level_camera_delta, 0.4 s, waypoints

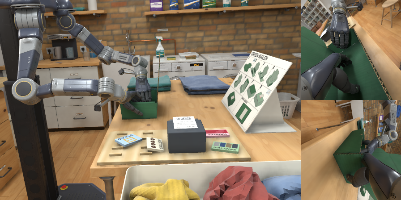R -66 393 1153, 66 74 8, -3 -8 100, 12, tips 15 36 123, 21 63 125, 5 61 125, -12 60 121, -27 59 109. L -69 407 1303, 1 100 -1, -11 1 99, 75, tips 16 -2 124, 22 -90 125, 4 -92 125, -12 -92 121, -28 -94 108. Base. Camera 1283, -1 28 96, 100 5 0

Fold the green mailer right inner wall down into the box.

R501500505501500499509t500495501i499504500m500505500r500505500l500506500 L499514503502500501498t499498501i500499500m500500501r500501500l500501500 B500500500
